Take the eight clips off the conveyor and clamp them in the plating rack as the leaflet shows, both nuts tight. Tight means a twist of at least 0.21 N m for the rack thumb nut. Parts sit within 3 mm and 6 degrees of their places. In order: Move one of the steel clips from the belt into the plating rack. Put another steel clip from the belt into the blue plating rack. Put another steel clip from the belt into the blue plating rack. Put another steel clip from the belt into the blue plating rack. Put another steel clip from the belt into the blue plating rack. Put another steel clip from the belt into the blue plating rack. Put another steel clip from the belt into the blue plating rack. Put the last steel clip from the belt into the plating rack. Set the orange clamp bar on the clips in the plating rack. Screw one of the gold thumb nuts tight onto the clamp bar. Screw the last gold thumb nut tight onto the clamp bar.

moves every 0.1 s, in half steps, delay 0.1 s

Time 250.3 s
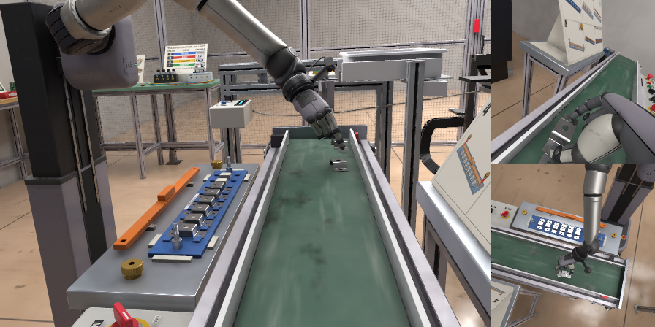C515 R542544452548588500500500400031t513510605i512570605m505538553r491536547e461461472

hold
hold
R497496503
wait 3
R499498502
hold
hold
R499498502498500501500
R501498502
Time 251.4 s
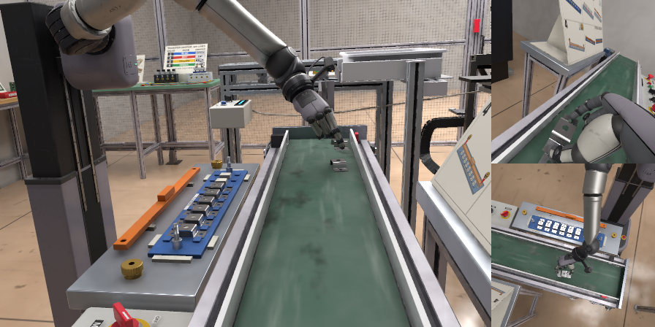C515 R542544452548588500500500400031t513510605i512570605m505538553r491536547e461461472

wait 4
R497498503
hold
hold
hold
R499496502
R499496502501500498500
hold
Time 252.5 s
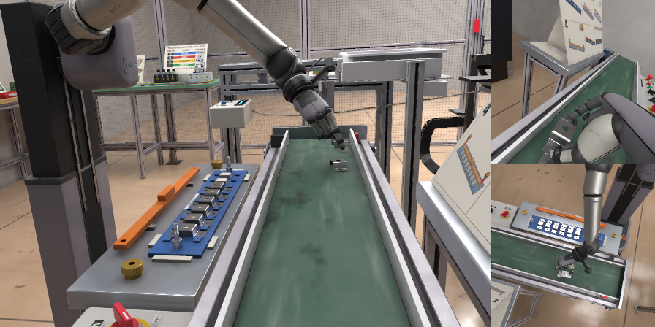C515 R542544452548588499500499400031t513510605i512570605m505538553r491536547e461461473

hold
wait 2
R499496502498500501500
hold
hold
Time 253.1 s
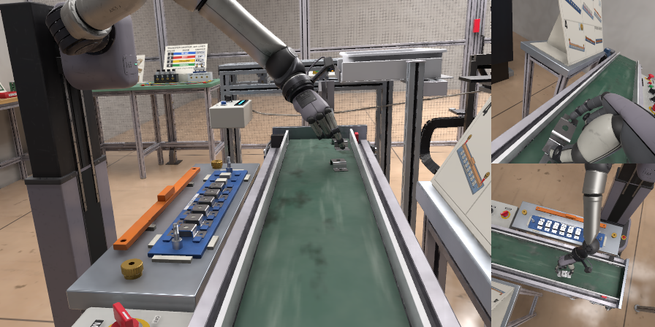C515 R542544452548587500500500400031t513510605i512570605m505538553r491536547e461461472

hold
R499498502
hold
R499498502501502502500
hold
R499498502500500500500
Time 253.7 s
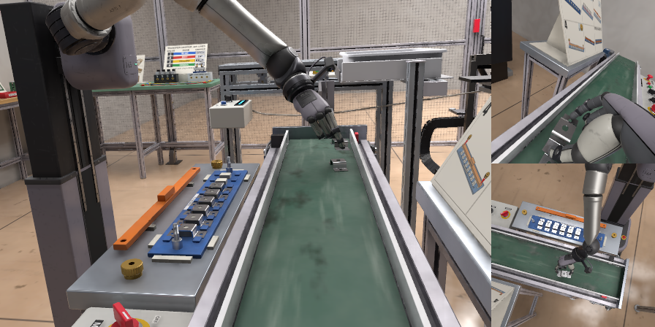C515 R542544452548588499499500400031t513510605i512570605m505538553r491536547e461461473

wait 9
R497498503
hold
hold
hold
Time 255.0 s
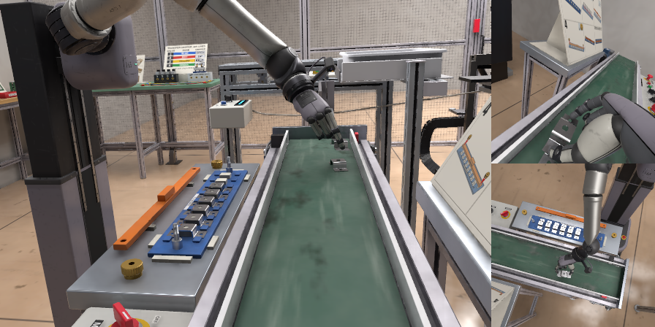C515 R542544452548588500499500400031t513510605i512570605m505538553r491536547e461461472

hold
R499496502
hold
hold
R499498502500498500500
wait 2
R499496502
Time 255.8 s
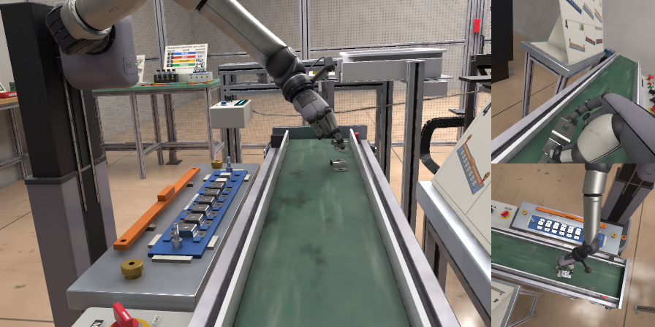C515 R542544452548588500500500400031t513510605i512570605m505538553r491536547e461461472

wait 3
R499498504500498500500
R499498504500496500500
hold
hold
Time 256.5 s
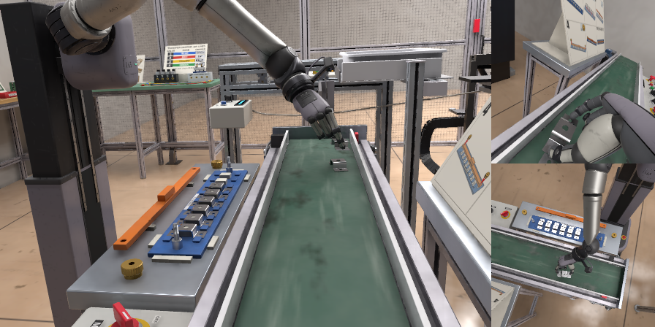C515 R542544453548588501502500400031t513510605i512570605m505538553r491536547e461461472

hold
R499498502499502498500
hold
hold
hold
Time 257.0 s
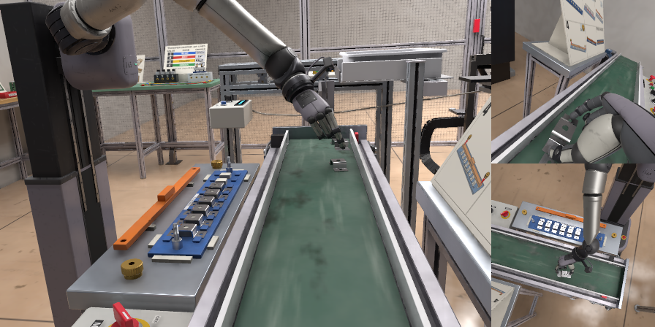C515 R542544453548588501501500400031t513510605i512570605m505538553r491536547e461461472

R499498502500498500500
R499496502500496500500
hold
hold
hold
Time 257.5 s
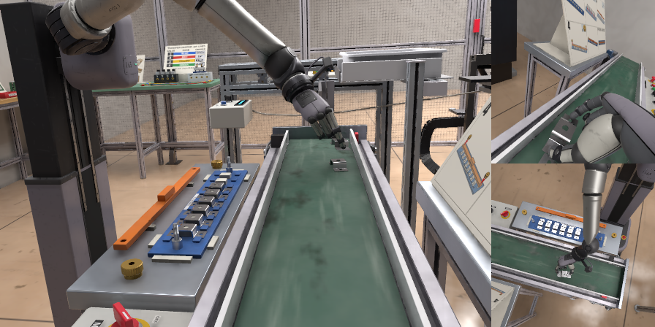C515 R542544453548588501503500400031t513510605i512570605m505538553r491536547e460461472

R497496503500502500500
R497494503500504500500
R499496502500506500500
R499500502500506500500
hold
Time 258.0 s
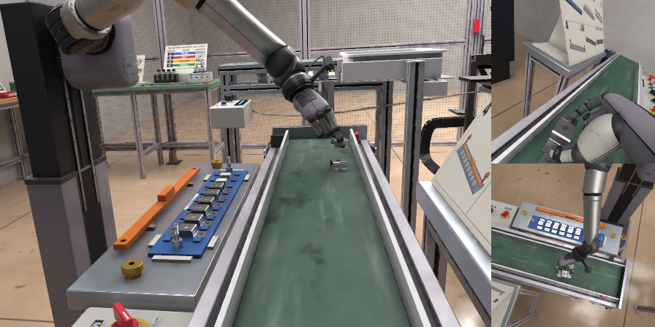C515 R542544453548588500500500400031t513510605i512570605m505538553r491536547e460461472

hold
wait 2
R499498502498500501500
hold
hold
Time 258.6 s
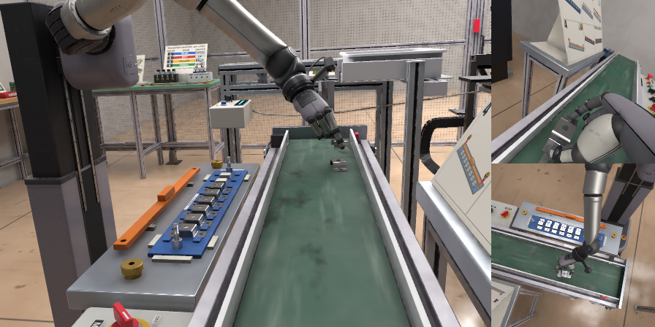C515 R542544453548588500499500400031t513510605i512570605m505538553r491536547e461461472

R499496502500498500500
hold
R498496501
hold
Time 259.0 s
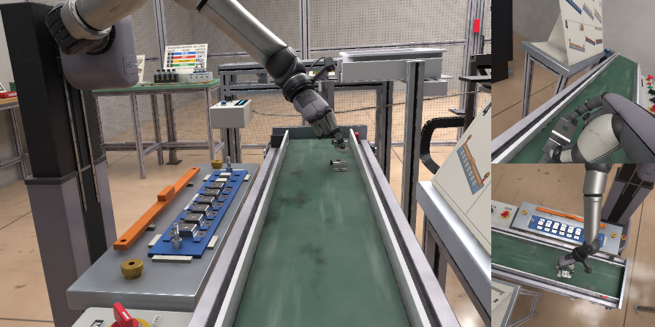C515 R542544453548588500500500400031t513510605i512570605m505538553r491536547e461461473

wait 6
R499498502
hold
hold
hold
hold
hold
R499498504500502500500
hold
hold
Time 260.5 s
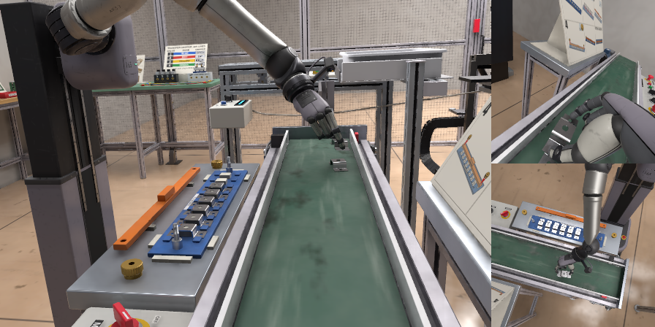C515 R542544452548588500500500400031t513510605i512570605m505538553r491536547e461461472

hold
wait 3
R498496501499502498500
R496496501
hold
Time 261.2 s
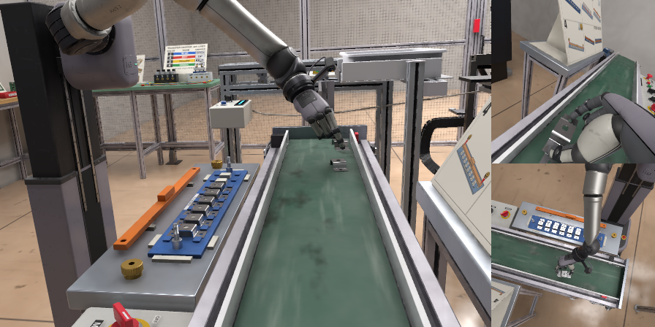C515 R542544452548588499499500400031t513510605i512570605m505538553r491536547e461462473

hold
R499498502
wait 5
R499498502500498500500
hold
R499496502
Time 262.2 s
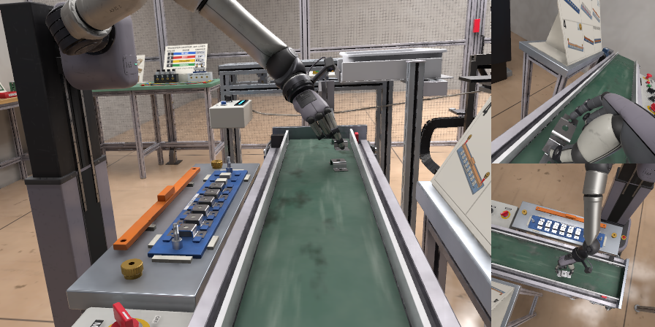C515 R542544452548588499499500400031t513510605i512570605m505538553r491536547e461461473

R499496502
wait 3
R499498502501502502500
hold
hold
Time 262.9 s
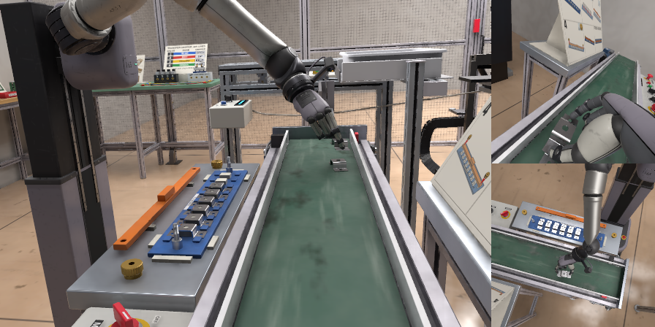C515 R542544452548588500499500400031t513510605i512570605m505538553r491536547e461461472

hold
R499496502499498498500
hold
hold
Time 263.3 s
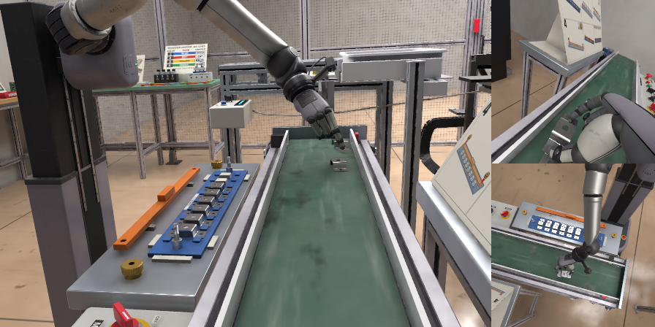C515 R542544452548588500499500400031t513510605i512570605m505538553r491536547e461462473

hold
R499498502498500501500
hold
hold
hold
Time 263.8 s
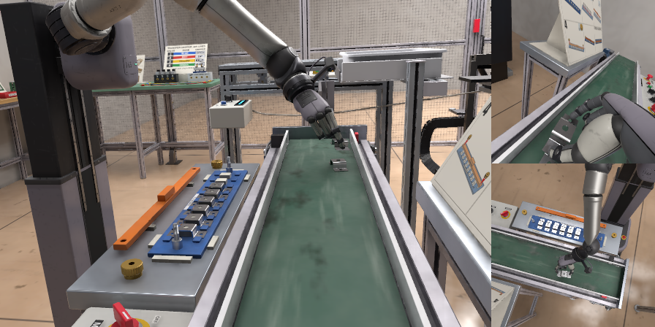C515 R542544452548588499499500400031t513510605i512570605m505538553r491536547e461461473

R497498503500502500500
R497498503500504500500
hold
hold
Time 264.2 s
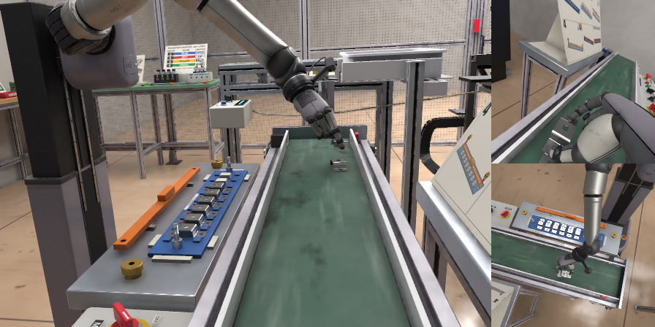C515 R542544452548588499498500400031t513510605i512570605m505538553r491536547e461462473

hold
R499498502500498500500
hold
hold
hold
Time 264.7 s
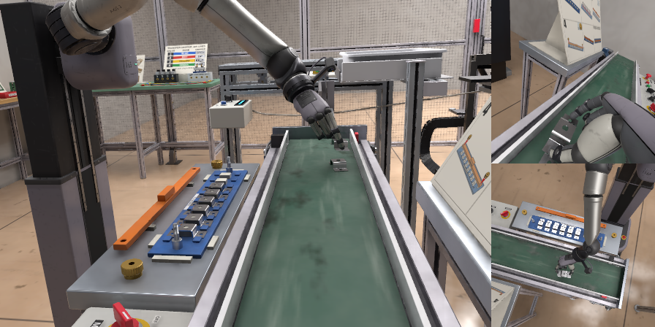C515 R542544452548588499498500400031t513510605i512570605m505538553r491536547e461462473

R499496502500496500500
R499496502500494500500
hold
hold
hold
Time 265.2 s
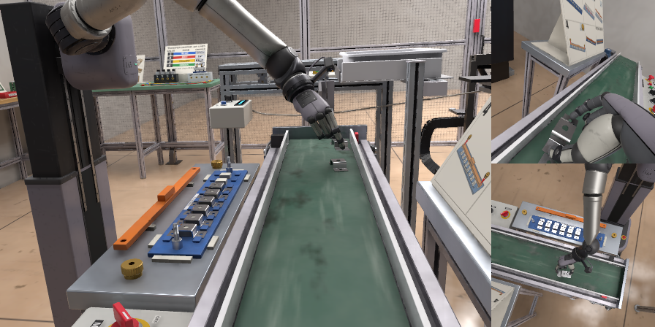C515 R542544452548588500501500400031t513510605i512570605m505538553r491536547e461461472

R499496502499502498500
R498496501499504498500
hold
hold
hold
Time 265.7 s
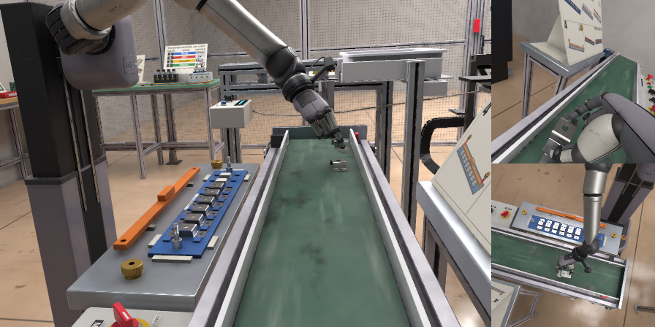C515 R542544452548588500500500400031t513510605i512570605m505538553r491536547e461461472

R499498504
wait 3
R499498502500502500500
hold
hold
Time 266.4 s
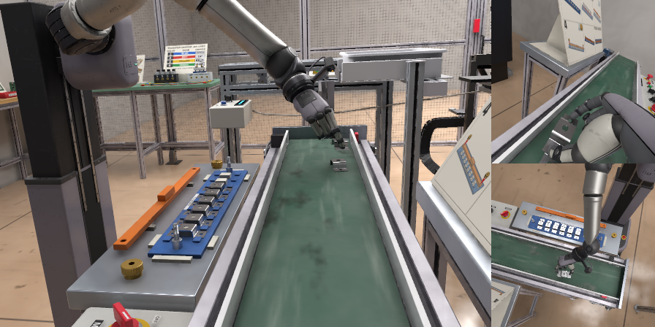C515 R542544452548588499499500400031t513510605i512570605m505538553r491536547e461461473

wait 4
R499498502501498502500
hold
hold
hold
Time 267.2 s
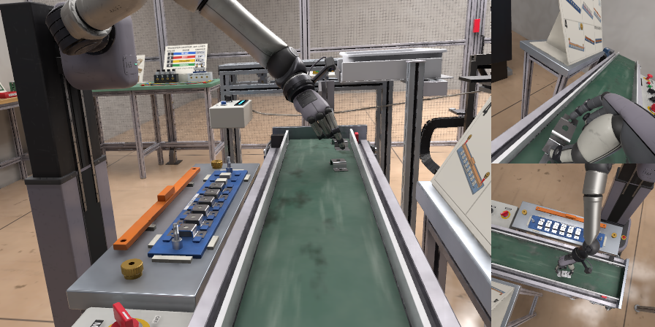C515 R542544452547588500499500400031t513510605i512570605m505538553r491536547e461462472

hold
R496496501499500498500
hold
hold
hold
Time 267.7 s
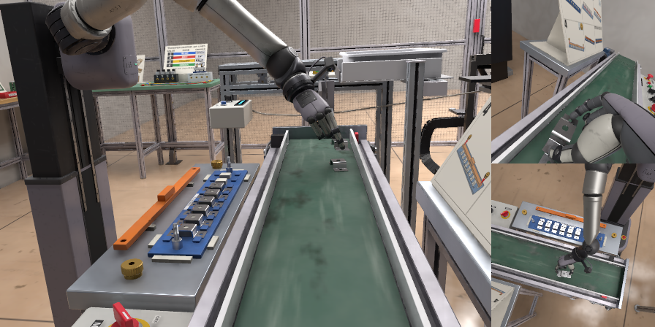C515 R542544452548588500499500400031t513510605i512570605m505538553r491536547e461461472

R499498504498498501500
hold
hold
hold
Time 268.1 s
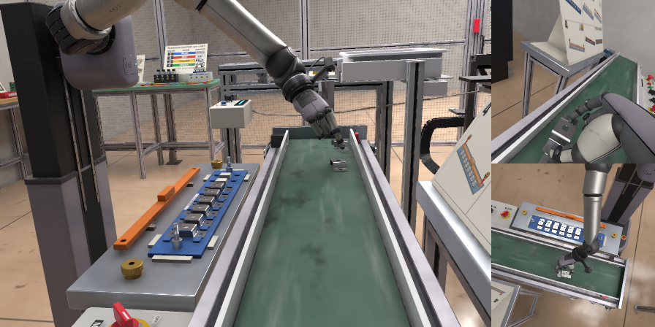C515 R542544452548588500500500400031t513510605i512570605m505538553r491536547e461461472

hold
hold
hold
R501496502
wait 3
R499498502502502499500
hold
